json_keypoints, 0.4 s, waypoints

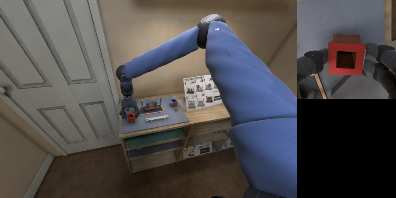R 698 -3 68, 1 0 -100, 24 97 0, 50, tips 0 -36 176, 15 37 178, -15 37 178. Camera 143 -22 628, 79 -17 -59, -21 -98 0
{"arm": {"points": [696.7, -2.8, 188.2, 689.2, -36.7, 68.1, 706.1, 31.4, 68.4], "thumb": [0.0, -36.1, 175.6], "index": [15.2, 36.5, 177.7], "middle": [-15.2, 36.6, 177.8]}}

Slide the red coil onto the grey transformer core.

{"arm": {"points": [685.0, -53.2, 238.8, 690.4, -80.8, 118.9, 680.9, -26.1, 118.7], "thumb": [0.0, -12.6, 168.8], "index": [15.2, 16.9, 172.8], "middle": [-15.2, 17.0, 172.8]}}
